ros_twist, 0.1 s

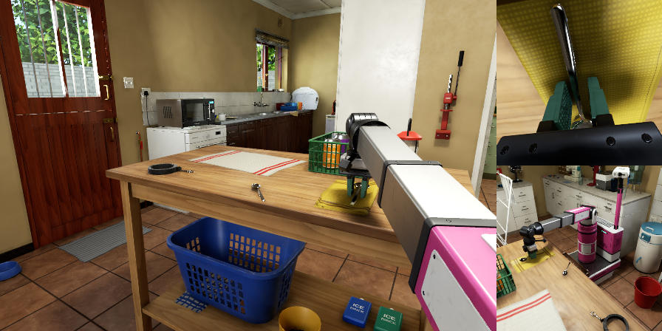R 735 387 915, 0 0 -100, -5 100 0, 24. Camera -114 213 1186, 82 52 -23, 53 -85 -1

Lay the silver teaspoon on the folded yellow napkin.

twist: {linear: {x: -0.007, y: 0.001, z: 0.128}, angular: {x: 0.00, y: 0.00, z: 0.00}}
gripper: {position: 0.024}
